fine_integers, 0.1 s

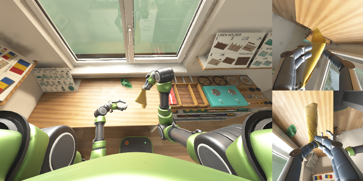R 481 -67 1215, -1 37 -93, -99 13 6, 0, tips 0 -5 145, 12 1 146, -12 3 148. L 434 101 996, 24 -85 -47, 89 38 -24, 30, tips 0 24 146, 12 -23 147, -12 -23 147. Base. Head 0 58. Camera 101 0 1779, 53 0 -85, 0 -100 0
48063,-6728,121527,-18817,21594,4232,0,0,-482,14516,1152,73,14636,-1151,313,14772,43445,10127,99589,10777,19268,-9405,2974,0,2381,14553,1151,-2278,14653,-1152,-2329,14653,0,0,0,-13,10129

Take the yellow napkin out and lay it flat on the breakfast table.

47887,-6804,121567,-19006,21396,4185,1,0,2450,12521,1151,-2305,13245,-1152,-2246,13241,43638,9939,99538,10815,19184,-9538,2968,0,2423,14536,1151,-2259,14653,-1152,-2327,14659,7,-5,1,-11,10128
